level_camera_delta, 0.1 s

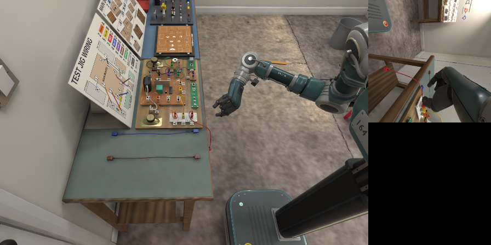R 147 707 556, -76 64 -14, 18 0 -98, 16, tips 15 25 125, 15 68 126, 6 44 74, -10 41 66, -21 39 59. Base. Camera 1550, 1 82 57, 100 -1 0

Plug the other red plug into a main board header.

R520518500500493501501t500499500i500501500m500500500r500500500l500500500 B500500500
